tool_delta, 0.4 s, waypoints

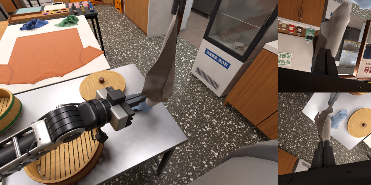R 82 90 325, -4 100 5, -98 -5 20, 2. L 5 312 259, 74 31 60, -62 -2 78, 2. Base. Head -24 48. Camera 1322, 0 74 67, 100 0 0

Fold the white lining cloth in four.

R502480502495514519499 L482497467504524504499 B500500500
